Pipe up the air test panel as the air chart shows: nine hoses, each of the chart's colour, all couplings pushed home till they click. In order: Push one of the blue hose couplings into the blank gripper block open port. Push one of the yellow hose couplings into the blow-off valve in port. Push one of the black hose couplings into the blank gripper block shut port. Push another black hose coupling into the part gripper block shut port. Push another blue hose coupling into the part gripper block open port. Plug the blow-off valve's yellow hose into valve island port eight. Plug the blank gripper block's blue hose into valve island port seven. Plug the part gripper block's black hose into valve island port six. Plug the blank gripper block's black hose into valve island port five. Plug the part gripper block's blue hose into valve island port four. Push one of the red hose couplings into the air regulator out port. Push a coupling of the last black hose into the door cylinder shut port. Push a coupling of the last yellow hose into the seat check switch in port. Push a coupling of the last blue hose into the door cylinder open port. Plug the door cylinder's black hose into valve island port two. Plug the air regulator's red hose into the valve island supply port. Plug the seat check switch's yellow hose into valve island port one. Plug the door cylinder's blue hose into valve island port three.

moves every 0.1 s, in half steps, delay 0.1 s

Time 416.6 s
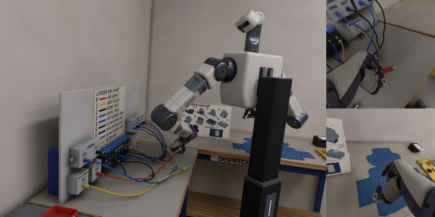C510 R660589722477593528577500563019t517523606i517570607m506544575r490540566l479539559e708567635 L533636635521593529582499442000t519463606i521447608m507455563r490458556l478458551e503560540

L500494500
L498466499
L492434493500496500500t501491496e478474491
L471416466500482500500e470454471
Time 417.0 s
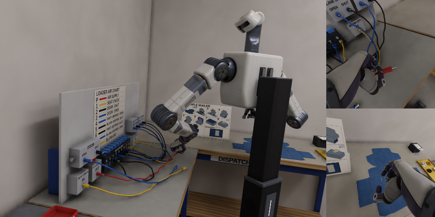C510 R660589722477593528577500563019t517523606i517570607m506544575r490540566l479539559e708568635 L533632635521593529582499443000t518463606i519447608m507455563r489457556l478458551e501558539

L448418432499468502500t501490495i502509495e468436448
L425434407499458502500t501488493i502511493e473424434
L414452398500452500500t502486492i503513492e477418435
L409466391501444498500t502485491i503514491e478412440
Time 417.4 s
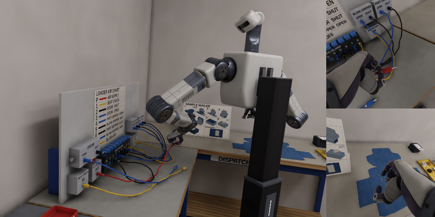C510 R660589723477593528577500563019t517523606i517570607m506544575r490540566l479539559e708567635 L523618624515593532591500459000t518463606i519447608m507455563r489457556l478458551e497548531

L412474391500438497500t502483490i503516489
L418486393498432496500t503481488i504517488
L424494396500428494500
L428500397500424494500
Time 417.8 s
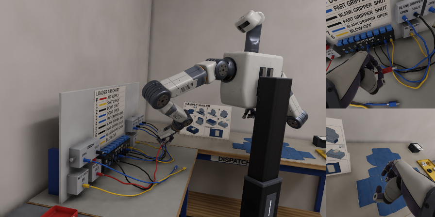C510 R660589722477593528577500563019t517523606i517570607m506544575r490540566l479539559e708567635 L505612603502593536600498499000t518462606i519448607m507455563r489457556l478458551e493531521

L433500404501428493500
L449500428501446496500
L466500454500466497500t502483490i503515490
L480502472500476497500t502486492i503513492
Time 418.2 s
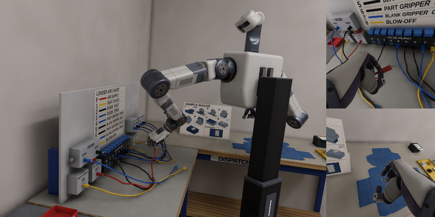C510 R660589722477593528577500563019t517523606i517570607m506544575r490540566l479539559e708567635 L491612585489593535589493545000t518461605i519448607m507455563r489457556l478458551e491520518

L481502476500478497500t501490495i502509495m500499499
L481502476501480498500t501492496i502508496e508496488
L480502474501480498500e518504476
L481504470501478498500e525510469
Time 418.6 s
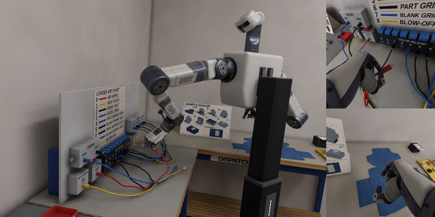C510 R660589723477593528577500563019t517523606i517570607m506544575r490540566l479539559e708567635 L487612579485593534581492558000t518462606i519448608m507455562r489457556l478458551e491518517

L468508464503472497500t501491495m500500501e530512465
L450514454504462495500e534512461
L438520446505454497500e540522461
L421530441508446497500i502509495e560552457
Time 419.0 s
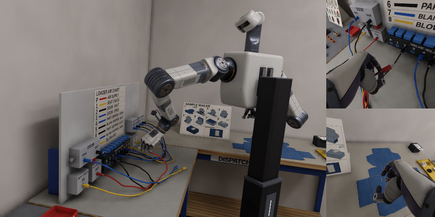C510 R660589722477593528577500563019t517523606i517570607m506544575r490540566l479539559e708567635 L480614572481593532568489573000t518462606i519448608m507454562r489457556l478458551e496519510

L403546438511440496500t501489494i502511493e582592458
L391564442510444498500t502487492i503512492e592630483
L394582457508452499500t502485491i503514490e585650522
L418580478506470500500t502483489i503516489e562632547
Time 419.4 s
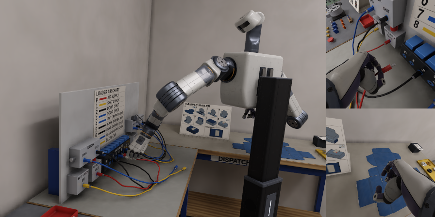C510 R660589722477593528577500563019t517523606i517570607m506544575r490540566l479539559e708568635 L459625559471591528531481593000t518461606i519448608m507454563r489457556l478458551e514543504

L448564499503486500500t503481488i504517488e540592548
L474536509e519550533
L491514508i504517487
L499502504500502503500i504517488
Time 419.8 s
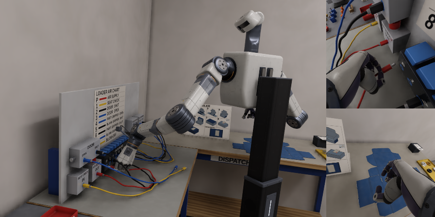C510 R660589723477593528577500563019t517523606i517570607m506544575r490540566l479539559e708567635 L449636558469591527521479595000t518461606i519448608m507454563r489457556l478458551e520556511

Lt502486491i503513491m500500499
Lt501490495i502509495l500499499
Lt501491495
hold
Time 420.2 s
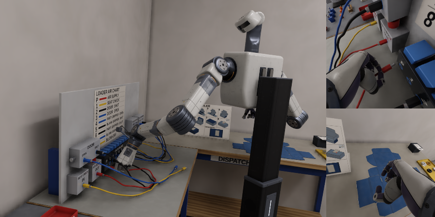C510 R660589722477593528577500563019t517523606i517570607m506544575r490540566l479539559e708567635 L449636558468591527522479595000t518462606i519448608m507454562r489457556l478458550e520556511

L500498500l500501501
Lm500500501
hold
Ll501500500
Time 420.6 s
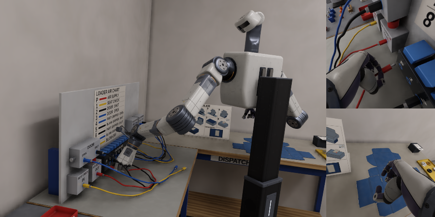C510 R660589722477593528577500563019t517523606i517570607m506544575r490540566l479539559e708567635 L449636558468591527522479595000t518462606i519448608m507454562r489457556l477458551e520556511

hold
hold
hold
hold
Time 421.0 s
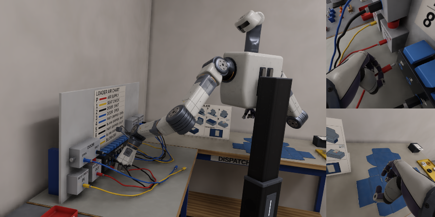C510 R660589722477593528577500563019t517523606i517570607m506544575r490540566l479539559e708567635 L449636558468591527522479595000t518462606i519448608m507454563r489457556l478458551e520556511

hold
hold
hold
hold
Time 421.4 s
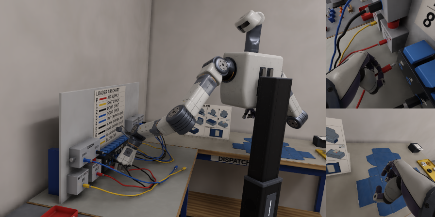C510 R660589722477593528577500563019t517523606i517570607m506544575r490540566l479539559e708567635 L449636558468591527522479595000t518462606i519448608m507454563r489457556l478458551e520556511

hold
hold
hold
L498500509
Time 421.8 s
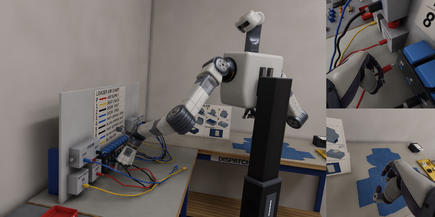C510 R660589722477593528577500563019t517523606i517570607m506544575r490540566l479539559e708567635 L449636558468591527522479595000t518462606i519448608m507454563r489457556l478458551e520556511

L497500516
L496502520
L497502516
L496502510
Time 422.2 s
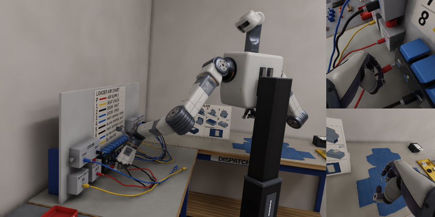C510 R660589722477593528577500563019t517523606i517570607m506544575r490540566l479539559e708567635 L449636560468591527522479595000t518462606i519448608m507454563r489457556l478458551e519557513

hold
L500500500
hold
hold
hold
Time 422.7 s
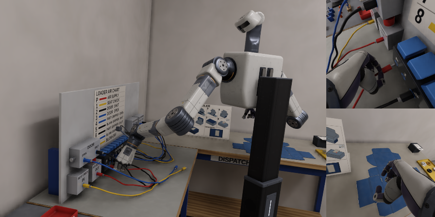C510 R660589722477593528577500563019t517523606i517570607m506544575r490540566l479539559e708567635 L448636562468591527522479595000t518462606i519448608m507454563r489457556l478458551e519558514

L498500499
L496502499
L494502498
L493500499
L492498501
L490496502
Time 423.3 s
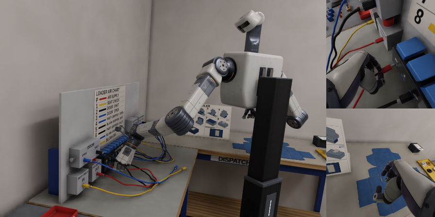C510 R660589722477593528577500563019t517523606i517570607m506544575r490540566l479539559e708567635 L447636561468591527522479595000t518462606i519448608m507454563r489457556l478458551e519558514

L490494499
L491492498
L491494498t501489494i502510493
Lt502487493i503512492
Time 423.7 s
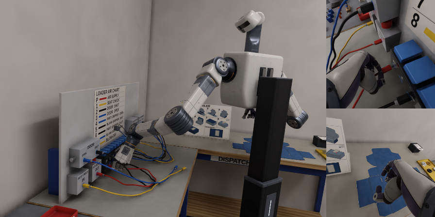C510 R660589722477593528577500563019t517523606i517570607m506544575r490540566l479539559e708567635 L446635561468591527522479595000t518462606i519448608m507454563r489457556l478458551e518557515

Lt502485491i503514490
Lt502483490i503515489
Lt503482488i504517488
Lt503481488i504517487
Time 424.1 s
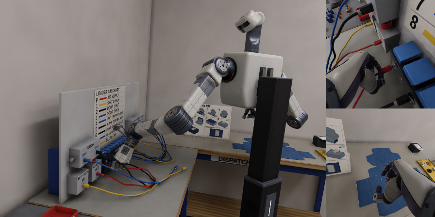C510 R660589722477593528577500563019t517523606i517570607m506544575r490540566l479539559e708567635 L445635561468591527522479595000t518461606i519448608m507454563r489457556l478458551e518557515

L494496500
L490494499
L483492501
L476494503
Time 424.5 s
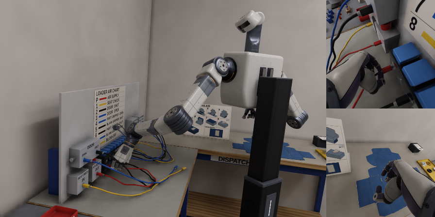C510 R660589722477593528577500563019t517523606i517570607m506544575r490540566l479539559e708567635 L445634561468591527522479595000t518461606i519448608m507454563r489457556l478458551e517557515

L472496507
L469496508
hold
L476494506
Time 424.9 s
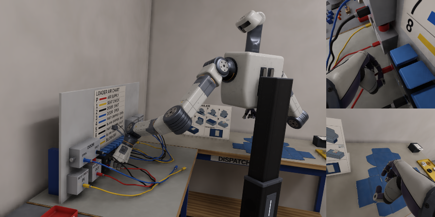C510 R661589722477593528577500563019t517523606i517570607m506544575r490540566l479539559e708568635 L443635561469591527522479595000t517461606i519448608m507454563r489457556l478458551e516557516

L483494504
L494494500
L500496500
hold
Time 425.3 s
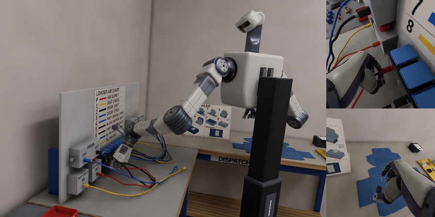C510 R660589722477593528577500563019t517523606i517570607m506544575r490540566l479539559e708568635 L443634561468591527522479595000t517461606i519448608m507454563r489457556l478458551e517557516

hold
hold
Lt502484489i503515489m500501501r500501501l500500501
Lt501496497i501502495m500501504r501502503l500500503
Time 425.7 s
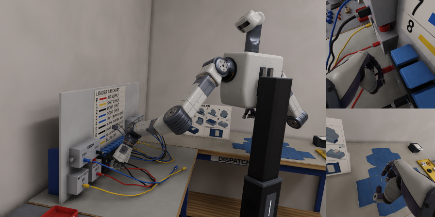C510 R660589722477593528577500563019t517523606i517570607m506544575r490540566l479539559e708567635 L443634561468591527522479595000t517461606i519448608m507454563r489457556l478458551e517557515

Lt500509500i499487499m499502509r500501505l501502506
Lt499514500i497483500m499500508r500501506
Lt499516501i497483501m500500503r500501504
L503500500i499491501m500500502r500500502l500500502
